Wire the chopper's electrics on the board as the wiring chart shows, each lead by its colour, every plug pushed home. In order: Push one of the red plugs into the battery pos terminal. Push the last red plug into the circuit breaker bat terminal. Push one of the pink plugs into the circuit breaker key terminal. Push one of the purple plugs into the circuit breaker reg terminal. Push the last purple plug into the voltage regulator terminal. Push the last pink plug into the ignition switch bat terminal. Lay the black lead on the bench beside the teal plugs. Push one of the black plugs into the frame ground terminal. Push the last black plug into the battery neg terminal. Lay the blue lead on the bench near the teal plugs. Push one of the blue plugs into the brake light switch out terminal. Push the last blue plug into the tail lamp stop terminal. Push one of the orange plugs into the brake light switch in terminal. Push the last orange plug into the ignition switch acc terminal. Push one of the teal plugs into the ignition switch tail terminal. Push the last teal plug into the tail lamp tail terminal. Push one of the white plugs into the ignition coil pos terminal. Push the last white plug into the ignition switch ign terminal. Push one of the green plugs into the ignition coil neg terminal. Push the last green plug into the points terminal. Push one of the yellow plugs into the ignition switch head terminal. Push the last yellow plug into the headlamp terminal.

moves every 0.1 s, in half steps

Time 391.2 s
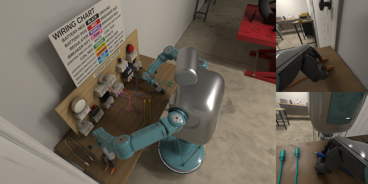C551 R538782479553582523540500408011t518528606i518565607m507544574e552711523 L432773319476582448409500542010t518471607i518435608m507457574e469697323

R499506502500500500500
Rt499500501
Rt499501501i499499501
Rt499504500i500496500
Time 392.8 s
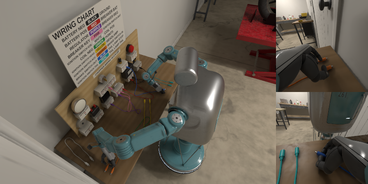C551 R538782479553582523540500408001t519535605i519558606m507544569e552711522 L432773319476582448409500542010t518471607i518435608m507457574e469697323

Rm500500497
R502494501
R502478501m500500497
R499462502503494502500t500504499i500495499m500500497
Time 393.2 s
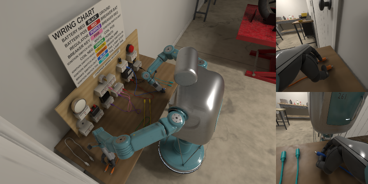C551 R538779479552582523540500409001t518535605i519557607m507544566e552710523 L432773319476582448409500542010t518471607i518435608m507457574e469698323

R497456505507486504500t500502499i500498499m500500497
R490454513509478508500t500502500m500501499
R481456523511472509500t500502499
R475458532513470510500
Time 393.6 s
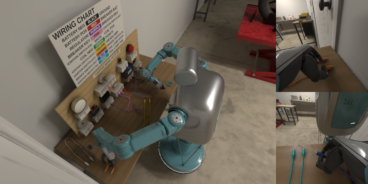C551 R535770483542583537555509417002t518534606i518558607m507545564e551703523 L432773319476582448409500542010t518471607i518435608m507457574e469697323

R473460540515470510500
R470464545515470510500
R469470546513470510500m500499501
R471472543513470510500
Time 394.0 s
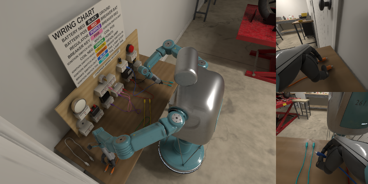C551 R528762494526581553570522432002t518534606i518558607m507544565e549696521 L432773319476582448409500542010t518471607i518435608m507457574e469697323

R475472536513470510500
R477470530510470514500
R476468527505470515500
R477468526502468515500e514466504
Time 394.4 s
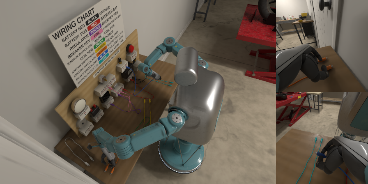C551 R523756500508579561580531449002t518534606i518558607m507544565e549690521 L432773319476582448409500542010t518471607i518435608m507457574e469697323

R478472524501470517500
R481474523501470517500
R481476523501470517500
R481476523501470517500
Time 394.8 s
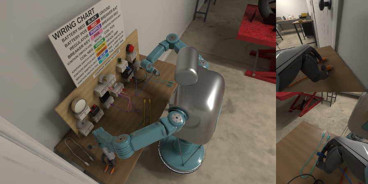C551 R517750506481578560585544470002t518534606i518558607m507544565e554684523 L432773319476582448409500542010t518471607i518435608m507457574e469697324

R482476522501470517500
R483478520502470515500
R483478520502470515500
R482478522501470517500
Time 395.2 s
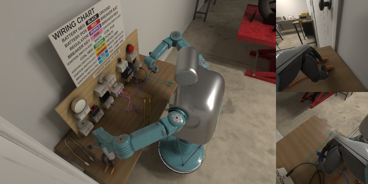C551 R512745510459574554584554489002t518534606i518558607m507544565e560681526 L432773319476582448409500542010t518471607i518435608m507457574e469697324

R483478520501470517500
R484478518501470517500
R482478517501470517500
R484478518502470515500
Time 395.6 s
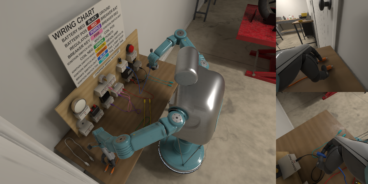C551 R508740513440567543577564508002t518534606i518558607m507544565e568680530 L432773319476582448409500542010t518471607i518435608m507457574e469697323

R484478518502470515500
R486478519499470516500
R487482520499468516500
R487484520501468517500
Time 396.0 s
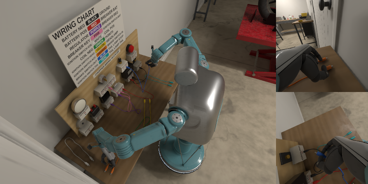C551 R504736517424559528565572524002t518534606i518558607m507544565e579681533 L432773319476582448409500542010t518471607i518435608m507457574e469697323

R485484517501470517500
R486482515496470514500e550508507
R489480514492470509500
R490478513489470507500
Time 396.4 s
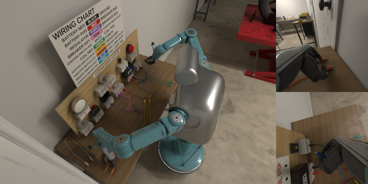C551 R501731519415552508552578534002t518534606i518558607m507544565e589683535 L432773319476582448409500542010t518471607i518435608m507457574e469697324

R489478510488468509500
R489478507488468509500
R490480505487468506500
R487482506487468506500
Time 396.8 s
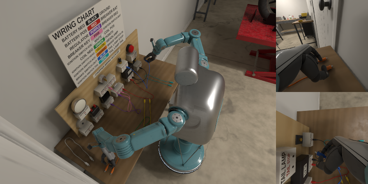C551 R499727520413548486540584537002t518534606i518558607m507544565e597685536 L432773319476582448409500542010t518471607i518435608m507457574e469697324

R484484507487468506500
R481488507489468507500
R479492511489468507500t501502500
R472496515489474507500
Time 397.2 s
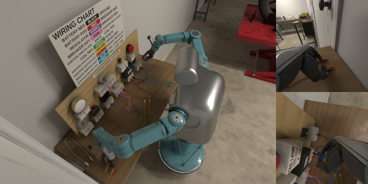C551 R494724521418541460526589537002t518534606i518558607m507544565e599687536 L432773319476582448409500542010t518471607i518435608m507457574e469697324

R463500517492482505500i500497499
R461502518496488502500t501503499
R462502519e468492499
R474500512t501504498
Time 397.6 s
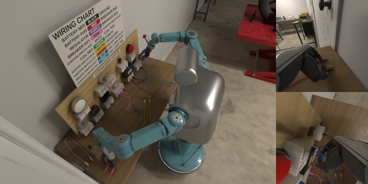C551 R486724524421538452522591536002t519534607i518558607m507544565e592687536 L432773319476582448409500542010t518471607i518435608m507457574e469697323

R488498504m500501499
Rt501503499
R502500501
Rm500500501
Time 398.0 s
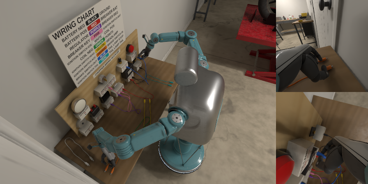C551 R486724525421538453522591536002t519534607i518558607m507545564e590687536 L432773319476582448409500542010t518471607i518435608m507457574e469697323

hold
hold
hold
hold
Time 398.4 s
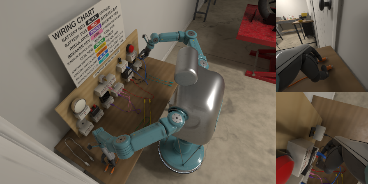C551 R486724525421538453522591536002t519534607i518558607m507545565e590687536 L432773319476582448409500542010t518471607i518435608m507457574e469697323

hold
hold
hold
hold
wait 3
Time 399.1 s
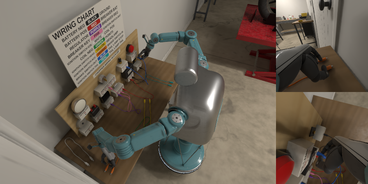C551 R486724525421538453522591536002t519534607i518558607m507545565e590687536 L432773319476582448409500542010t518471607i518435608m507457574e469697323

hold
hold
R497498501500498500500t500504498i500496498
R495496504501494503500m500500499
R493496503501492503500i501496498
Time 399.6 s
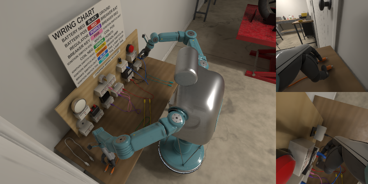C551 R485724525422538451520591537001t519535606i518557607m507545565e590687536 L432773319476582448409500542010t518471607i518435608m507457574e469697323

R493496503500492500500m500500498
R493496503500492500500
R493498503501492503500
R492500505
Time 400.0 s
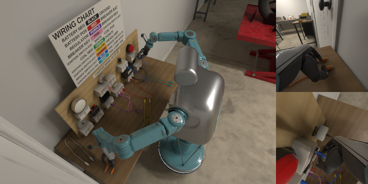C551 R484723525424537447517591538001t519535606i519557607m507545563e588687536 L432773319476582448409500542010t518471607i518435608m507457574e469697323

R491500504
R491500504
R492500505
R494500506500500500500t501505498i501495498
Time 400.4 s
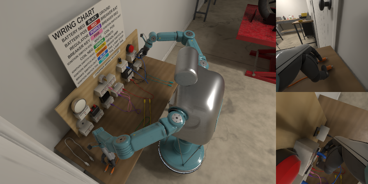C551 R482723526424537446517591538001t518535606i519557607m507545563e587687536 L432773319476582448409500542010t518471607i518435608m507457574e469697323

Rt502506497i501494497
Rt502507497i501493497
R497498501t502508496i501492496
Rt502509496i502491496
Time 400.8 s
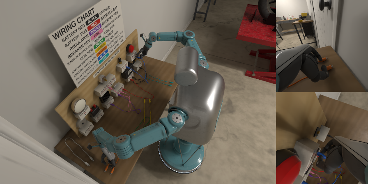C551 R482723526424537446518591538001t519535606i519557607m507545563e586687536 L432773319476582448409500542010t518471607i518435608m507457574e469697323

hold
Rt502513494i502488493
R493498503t502519489i503481487
R490496505t502519488i502480485
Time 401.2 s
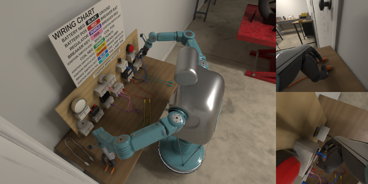C551 R482723526424537446518591538000t518536606i520558608m507545563e586687536 L432773319476582448409500542010t518471607i518435608m507457574e469697323

R487494506t503519488i502479485
R487496506i504480486
R486498508
R486498508
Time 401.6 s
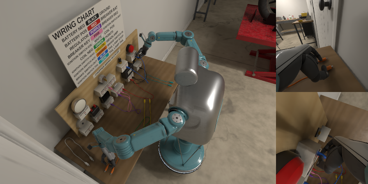C551 R481723527424537446518591538000t517536606i518557608m507545563e585687536 L432773319476582448409500542010t518471607i518435608m507457574e469697323

R487498506
R486498508
R486498508
Rt503519488
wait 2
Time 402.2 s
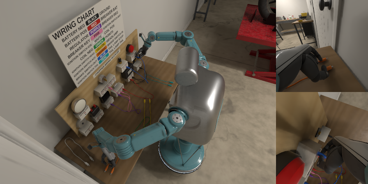C551 R480723527425538446518591538000t517536606i518558608m507545563e584687536 L432773319476582449409500542010t518471607i518435608m507457574e469697323

R491498504t503518489i504481488
R496498502t503515491i504483490
R500498500t503514492i503485491
R503498499t503512493i503486492
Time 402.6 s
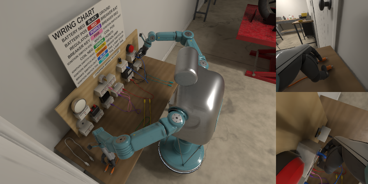C551 R480723527424537447518591538000t517536606i518558608m507545563e585687536 L432773319476582448409500542010t518471607i518435608m507457574e469697323

R503498499i503487492
Rt501511494i502488493
Rt501510494
hold
Rt501510495i502489494
R503498499
hold
